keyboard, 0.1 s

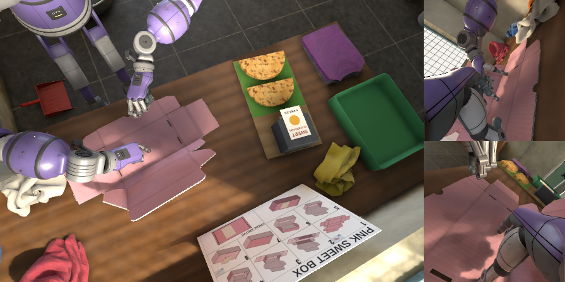R -201 829 169, 1 100 -1, 85 0 52, 65, tips 16 -8 124, 12 99 125, 6 44 66, -10 42 59. L -169 790 325, 23 85 -48, 37 38 84, 28, tips 16 -17 107, 16 -77 108, 6 -44 74, -10 -40 66. Base. Camera 843, 8 96 27, 100 -8 0

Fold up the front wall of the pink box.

R> r7 s1 x34 thumb 0 -3 1 index 0 3 1 L> a3 f2 w4 i1 e1 j1
